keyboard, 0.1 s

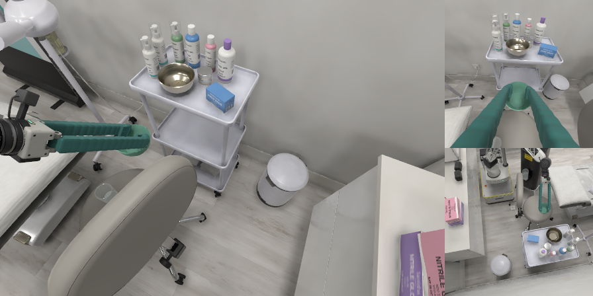R -269 557 381, 32 77 55, 86 0 -50, 51. Camera 1436, 4 85 52, 100 -5 0

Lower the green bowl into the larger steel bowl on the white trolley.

> d7 r15 w16 q2 z5
